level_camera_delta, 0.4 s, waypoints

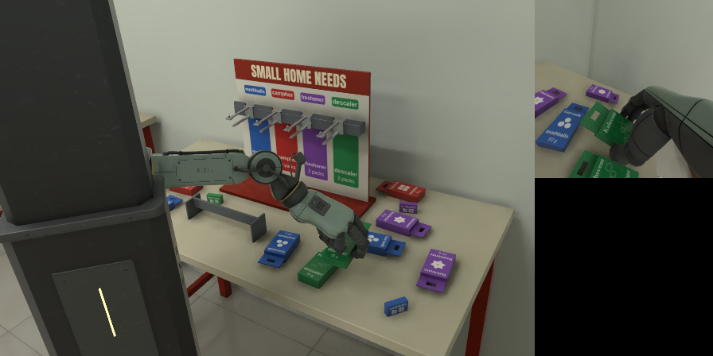R 115 669 900, 24 95 19, 78 -7 -62, 52, tips 19 18 149, 30 89 150, 9 90 149, -13 51 68. Base. Camera 1522, -4 47 88, 100 9 0

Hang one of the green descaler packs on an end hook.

R480472569542494463486t501516498i499492499m500492498r500500500 B500500500
